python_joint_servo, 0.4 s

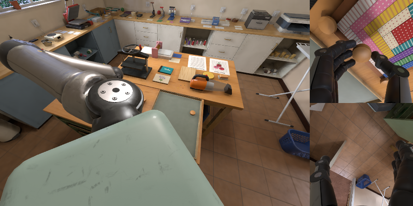R joints -4 134 20 124 -72 43 51, 389 -357 442, 0 0 -100, 0 100 0, 126, tips 0 -75 145, 23 74 147, 0 74 147, -23 74 147. L joints 78 130 -116 129 -57 -12 -3, 106 514 92, 0 -4 -100, -8 100 -4, 36, tips 0 29 145, 23 -19 146, 0 -25 147, -23 -19 146. Torso joints 870. Base. Head 64 52. Camera 84 68 732, 27 55 -79, 90 -44 0
right.servo_j([-0.061, 2.343, 0.352, 2.158, -1.253, 0.756, 0.882])
right.gripper.move(0.126)
right.move_thumb(0.000, -0.075, 0.145)
right.move_index(0.023, 0.074, 0.147)
right.move_middle(0.000, 0.074, 0.147)
right.move_ring(-0.023, 0.074, 0.147)
left.servo_j([1.361, 2.275, -2.018, 2.248, -0.999, -0.212, -0.050])
left.gripper.move(0.036)
left.move_thumb(0.000, 0.029, 0.145)
left.move_index(0.023, -0.019, 0.146)
left.move_middle(0.000, -0.025, 0.147)
left.move_ring(-0.023, -0.019, 0.146)
torso.move(0.870)
base.move(0.000, 0.000, 0.000)
head.move(1.113, 0.906)

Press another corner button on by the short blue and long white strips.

right.servo_j([-0.059, 2.349, 0.355, 2.153, -1.255, 0.764, 0.879])
left.servo_j([1.034, 2.491, -2.112, 2.200, -0.633, -0.050, -0.387])
left.gripper.move(0.022)
left.move_thumb(0.000, 0.025, 0.144)
left.move_index(0.023, -0.020, 0.146)
left.move_middle(0.000, -0.018, 0.146)
left.move_ring(-0.023, -0.020, 0.146)
torso.move(0.868)
head.move(1.112, 0.906)
